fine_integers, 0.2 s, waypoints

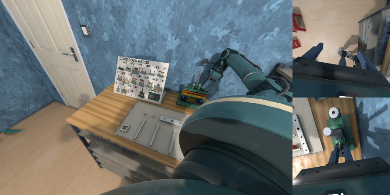R 284 -736 987, 26 12 -96, 43 -90 0, 17. L 364 300 1077, 17 3 -98, 17 -99 0, 110. Base. Head -42 38. Camera 93 -58 1359, 58 -53 -62, -67 -74 0
28414,-73588,98723,-29707,-6794,-4440,1660,36440,30043,107660,-31027,-2643,-2706,10953,0,0,0,-7335,6657

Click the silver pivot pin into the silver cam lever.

28894,-73352,98722,-29682,-6840,-4486,0,36484,30058,107636,-31029,-2644,-2697,10953,1,-1,0,-7321,6657
